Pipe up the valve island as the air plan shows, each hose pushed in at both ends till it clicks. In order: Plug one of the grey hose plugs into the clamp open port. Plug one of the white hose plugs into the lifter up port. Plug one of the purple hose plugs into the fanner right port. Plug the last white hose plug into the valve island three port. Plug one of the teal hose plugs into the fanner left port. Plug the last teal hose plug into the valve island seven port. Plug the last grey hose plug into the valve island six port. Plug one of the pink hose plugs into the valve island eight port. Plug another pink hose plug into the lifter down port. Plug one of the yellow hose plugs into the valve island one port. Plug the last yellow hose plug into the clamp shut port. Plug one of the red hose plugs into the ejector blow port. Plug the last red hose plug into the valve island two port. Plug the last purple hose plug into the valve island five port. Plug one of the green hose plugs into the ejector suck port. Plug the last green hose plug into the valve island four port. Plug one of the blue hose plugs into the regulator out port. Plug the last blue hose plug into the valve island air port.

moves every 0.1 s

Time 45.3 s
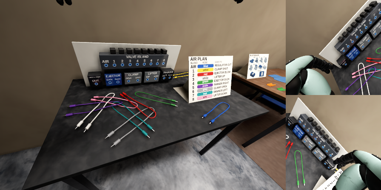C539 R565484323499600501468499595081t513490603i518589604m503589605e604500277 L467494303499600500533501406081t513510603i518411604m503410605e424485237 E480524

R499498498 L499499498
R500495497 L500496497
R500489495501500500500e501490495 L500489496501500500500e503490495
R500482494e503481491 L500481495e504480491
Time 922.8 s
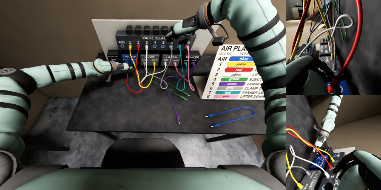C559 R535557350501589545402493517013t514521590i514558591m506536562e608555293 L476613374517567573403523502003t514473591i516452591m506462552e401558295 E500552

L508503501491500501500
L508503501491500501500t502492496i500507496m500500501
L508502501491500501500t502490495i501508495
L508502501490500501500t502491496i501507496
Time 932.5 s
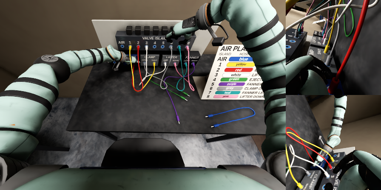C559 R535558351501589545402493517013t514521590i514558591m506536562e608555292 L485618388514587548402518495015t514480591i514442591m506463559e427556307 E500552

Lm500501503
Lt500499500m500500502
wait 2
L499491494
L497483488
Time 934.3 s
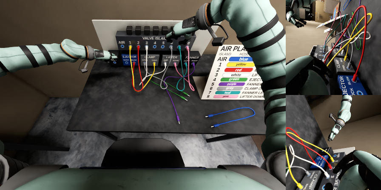C559 R535558351501589545402493517013t514521590i514558591m506536562e608556293 L456590365524575561404528503014t514479591i514442591m506463562e387539284 E500552

L480474485506503496500
L482473485507503496500
L483473484507503496500
L483473483507503496500
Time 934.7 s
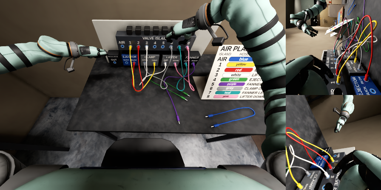C559 R535558351501589545402493517013t514521590i514558591m506536562e608556293 L449579359530568567406532509014t514479591i514442591m506463562e378538273 E500552

L483473483507503496500
L484473483507504496500
L486472483507504496500
L487472484507504496500
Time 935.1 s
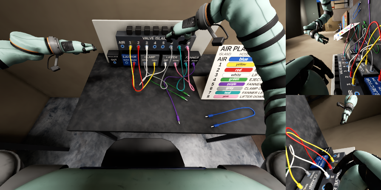C559 R535558351501589545402493517013t514521590i514558591m506536562e608556293 L441566351538557573409536519014t514479591i514442591m506463562e373536262 E500552

L489474485506503496500
L491477486506503497500
L494482489505503498500
L496487492503502498500
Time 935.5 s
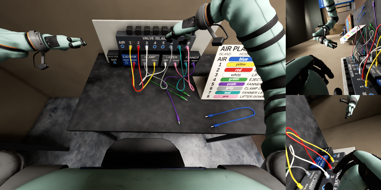C559 R535558351501589545402493517013t514521590i514558591m506536562e608556293 L437557346543550576411538525014t514479591i514442591m506463562e371533255 E500552

L498492496
hold
hold
hold
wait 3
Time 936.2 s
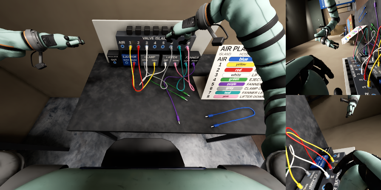C559 R535558351501589545402493517013t514521590i514558591m506536562e608556293 L437556346543549576411538526014t514479591i514442591m506463562e371533254 E500552

hold
L502498499
hold
hold
hold
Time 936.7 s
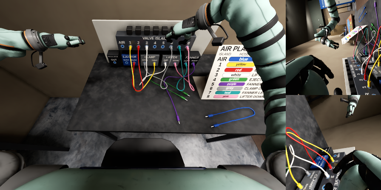C559 R535558351501589545402493517013t514521590i514558591m506536562e608556293 L437556346543549576411539526014t514479591i514442591m506463562e371533254 E500552

L500499498 B498501497
B493505486
B487511472
B480517460
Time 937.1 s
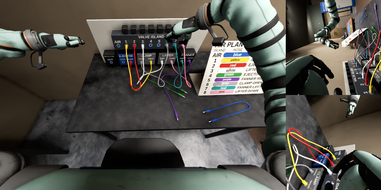C559 R535558350501589545402492517013t514521590i514558591m506536562e607555294 L437556345543549575411538526014t514479591i514442591m506463562e370533251 E500552

B474521448
B469525439
B466528433
B466530429
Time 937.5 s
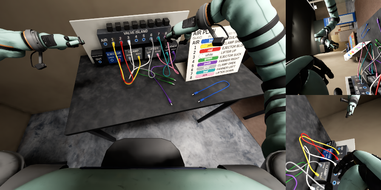C559 R535557351501589545402492517013t514521590i514558591m506536562e607556298 L437556346543549576411538526014t514479591i514442591m506463562e371533252 E500552

B466530429
B467528433
B470525439
B474522447
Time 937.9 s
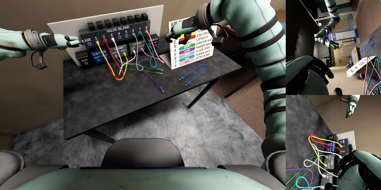C559 R535557351501589545402493517013t514521590i514558591m506536562e608556297 L437556346544549576411539526014t514479591i514442591m506463562e372533253 E500552

B479517459
B486511473
B493505486
hold
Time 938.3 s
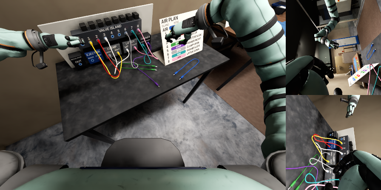C559 R536557352501589545402493517013t514521590i514558591m506536562e609556294 L437556347544549576412539526014t514479591i514442591m506463562e372533256 E500552

hold
hold
hold
hold
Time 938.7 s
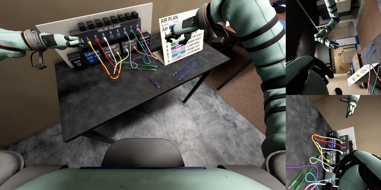C559 R535558351501589545402493517013t514521590i514558591m506536562e608556293 L437556346543549576411538526014t514479591i514442591m506463562e371533253 E500552

hold
hold
hold
R501501500500504500500
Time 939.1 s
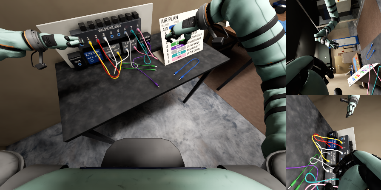C559 R535558351502589545402493518013t514521590i514558591m506536562e608556293 L437556346543549576411539526014t514479591i514442591m506463562e371533254 E500552

R500503500500509500500
R498505500500513500500
R498507500500515500500
R498509500499516500500
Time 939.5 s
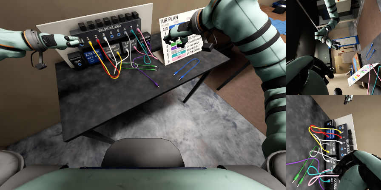C559 R535561352511590543408493538013t514521590i514558591m506536562e608555293 L437556346543549576411538526014t514479591i514442591m506463562e371533254 E500552

R498509501499517500500
R499509502500517499500
R499509501500517499500
R498509501499517500500
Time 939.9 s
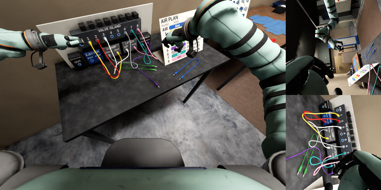C559 R534566352523590538421494561013t514521590i514558591m506536562e606553295 L437556346543549576411538526014t514479591i514442591m506463562e371533254 E500552

R498510501499517500500
R498511501500517500500
R498511501500517500500
R499511501499517499500
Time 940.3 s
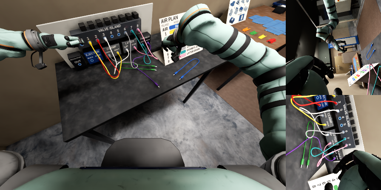C559 R534572353532590529440495580013t514521590i514558591m506536562e601552298 L437556346543549576411538526014t514479591i514442591m506463562e371533254 E500552

R499510501499517499500
R498511501500517500500
R498511501500516500500
R499511501499516500500e483502508
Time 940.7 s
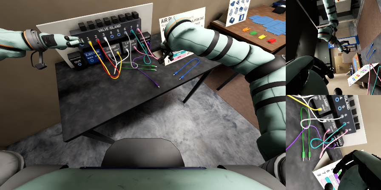C559 R533577354539590519462497593013t514521590i514558591m506536562e595551302 L437556346543549576411538526014t514479591i514442591m506463562e371533254 E500552

R499512500499517500500
R498512500500517500500
R499512501500517499500
R499512501499517499500
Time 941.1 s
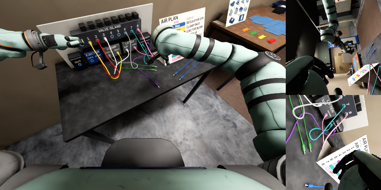C559 R532584354543590507488498599013t514521590i514558591m506536562e588551305 L437556346543549576411539526014t514479591i514442591m506463562e371533254 E500552

R498512500499517500500
R499513500500517500500
R499513500501517500500
R498513500501516500500
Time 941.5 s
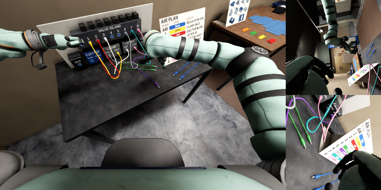C559 R531590354544590495515498599013t514521590i514558591m506536562e580549308 L437556346543549576411538526014t514479591i514442591m506463562e371533254 E500552

R497513499500516500500
R497514499500517500500
R497515499501517500500
R496515498501517501500e478494503
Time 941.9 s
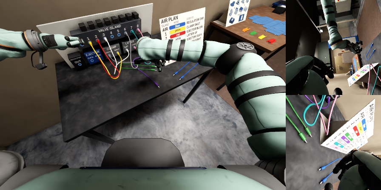C559 R530598354541590484540498591013t514521590i514558591m506536562e571547310 L437556346543549576411538526014t514479591i514442591m506463562e371533254 E500552

R496515497501517500500e477494503
R495515497501516500500e476496502
R495515498500516500500e475498501
R496514498500517501500e475502500
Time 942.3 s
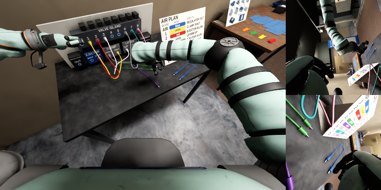C559 R527605353536590474563497578013t514521590i514558591m506536562e561544311 L437556346543549576411539526014t514479591i514442591m506463562e371533253 E500552

R496516497501517501500e477507499
R497515497501514500500e478506498
R497513497500512500500e479505498
R497509498500510500500
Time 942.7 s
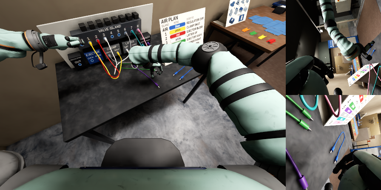C559 R525612352530590467578497562013t514521590i514558591m506536562e551546310 L437556346543549576411539526014t514479591i514442591m506463562e371533254 E500552

R499506498501507500500
R500502498
R501500498500501501500
hold
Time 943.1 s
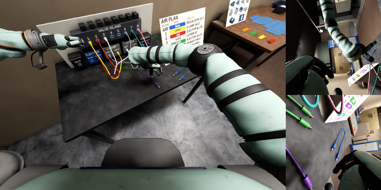C559 R524614351528590466581497558013t514521590i514558591m506536562e549547310 L437556346543549576411539526014t514479591i514442591m506463562e371533254 E500552

R501498499
hold
R501499499
R502503498
R503508496500500499500
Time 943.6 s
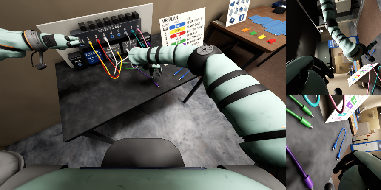C559 R525615351528590466581497558013t514521590i514558591m506536562e549548310 L437556346543549576411539526014t514479591i514442591m506463562e371533254 E500552

R503513496500499499500
R503516496500499499500
R503518496500499499500
R502518497500499499500
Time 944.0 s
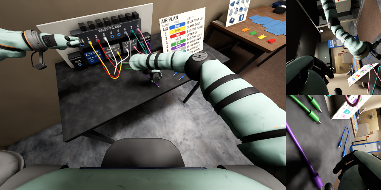C559 R525622350530589466581496559013t514521590i514558591m506536562e548553309 L437556346543549576411539526014t514479591i514442591m506463562e371533254 E500552

R501516498
R501514498
R501510498
R501506498
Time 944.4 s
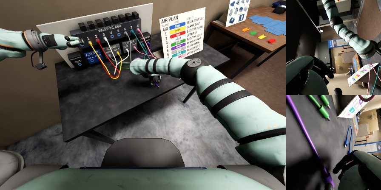C559 R525629350530589466580495559013t514521590i514558591m506536562e546558308 L437556346543549576411539526014t514479591i514442591m506463562e371533254 E500552

R501503498
hold
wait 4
R502498499
hold
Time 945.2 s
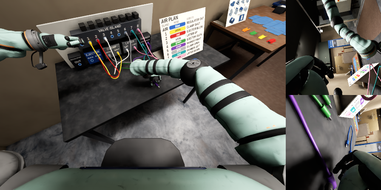C559 R526630350530589466580495559013t514521590i514558591m506536562e546559308 L437556346543549576411539526014t514479591i514442591m506463562e371533254 E500552

hold
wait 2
R501499498
R501500498
R501500499
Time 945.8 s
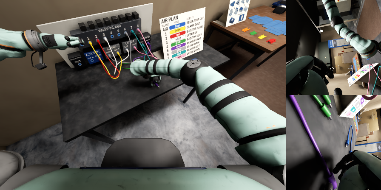C559 R526630350530589466580495559013t514521590i514558591m506536562e546559308 L437556346543549576411539526014t514479591i514442591m506463562e371533254 E500552

R501500499
R501500499
R501500499
R501500498
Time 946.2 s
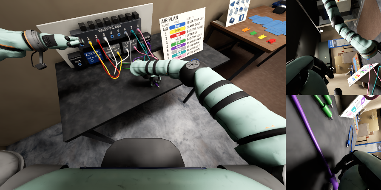C559 R525631350530589466580495559013t514521590i514558591m506536562e546560307 L437556346543549576411539526014t514479591i514442591m506463562e371533254 E500552

R501500498
R501500499
R501498499t500500501
hold
hold
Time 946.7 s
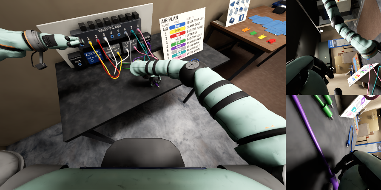C559 R525631350530589466580495559013t514521591i514558591m506536562e545560307 L437556346543549576411539526014t514479591i514442591m506463562e371533254 E500552

hold
R502499498
hold
Rt500501500i500499500
Rt501505500i501495500
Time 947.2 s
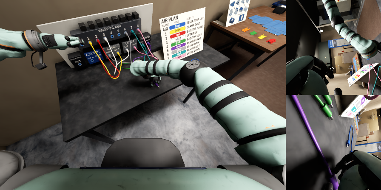C559 R526631350530589466580495559012t514522590i514557591m506536562e546560308 L437556346543549576411539526014t514479591i514442591m506463562e371533254 E500552

hold
Ri501495500
Ri500495500
Ri500495500
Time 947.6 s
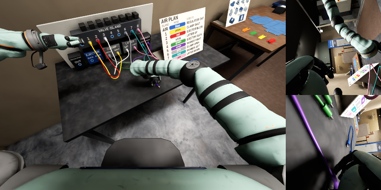C559 R526631350530589466580495559005t515526590i515551592m506536562e546560308 L437556346543549576411539526014t514479591i514442591m506463562e371533254 E500552

Rt500502500i500497500
Rt500502499i501497498
Rt501508496i502491495m500500498
Rt502513493i503487492m500500497
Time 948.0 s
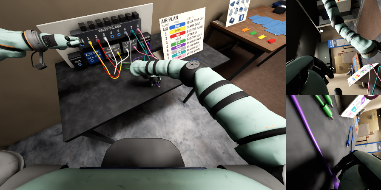C559 R526631350530589466580495559003t515527590i516549591m506536561e546560307 L437556346543549576411539526014t514479591i514442591m506463562e371533254 E500552

Rt501509496i501491495
Rt501506498i501493497m500500497
hold
Rm500500497
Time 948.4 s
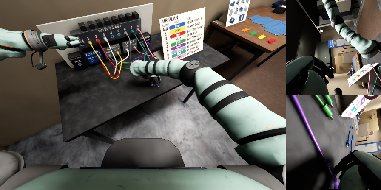C559 R526631350530589466580495559003t515527590i515549591m506536558e546560307 L437556346543549576411539526014t514479591i514442591m506463562e371533254 E500552

hold
hold
R502493500500500499500m500500498
R504487502499499499500
R505484507497496497500
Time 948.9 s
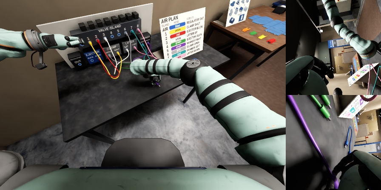C559 R526629351531589466580495560003t515527590i515549591m506536555e546558308 L437556346543549576411539526014t514479591i514442591m506463562e371533254 E500552

R506482511496494495500m500501498
R504479510497492492500
R502476508499489490500
R499475506500489490500
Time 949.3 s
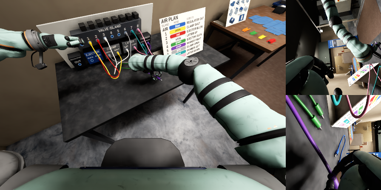C559 R528620356546583467571489570003t515527590i515549591m506537553e543556307 L437556346543549576411539526014t514479591i514442591m506463562e371533253 E500552

R499475505500490491500
R499477503500491492500
R500480501500492493500
R500484500500494495500
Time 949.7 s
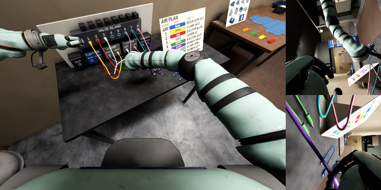C559 R528610358560576475558481579003t515527590i515549591m506537553e542551308 L437556346543549576411539526014t514479591i514442591m506463562e371533254 E500552

R500488500500496496500
R500492499
hold
hold
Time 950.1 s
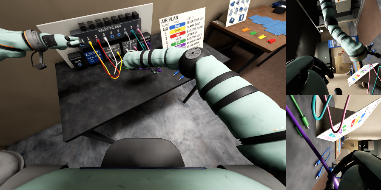C559 R528607359564574477554479581003t515527590i515549591m506537553e541549308 L437556346543549576411539526014t514479591i514442591m506463562e371533254 E500552

hold
hold
R501494500501497498500
R500488502502493495500
R498483504502491492500
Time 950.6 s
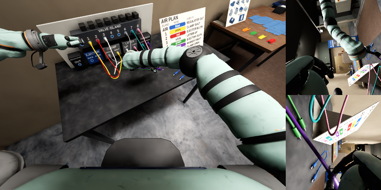C559 R527604360569570483547475584003t515527590i515548591m506537553e542548308 L437556346543549576411539526014t514479591i514442591m506463562e371533254 E500552

R497479505503489490500
R496479505503487489500
R496479506503487489500
R497480506503488489500
